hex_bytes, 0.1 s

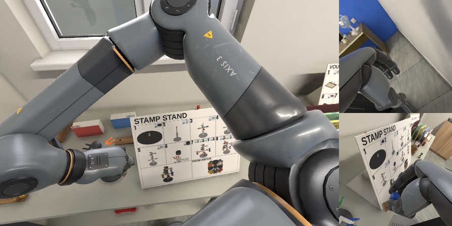R -150 397 179, -8 98 21, 95 1 31, 12, tips 17 31 123, 24 58 125, 6 60 124, -14 43 56. L -549 360 -16, 0 100 0, -8 0 100, 42, tips 16 -18 123, 26 -76 124, 6 -76 124, -13 -40 67. Base. Camera 623, 0 72 70, 100 0 0

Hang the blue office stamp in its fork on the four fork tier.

7ED7D383383082772BFFF800800800800800800800800800800800800800800800800800800910800800800800800800800800800800800800800800800
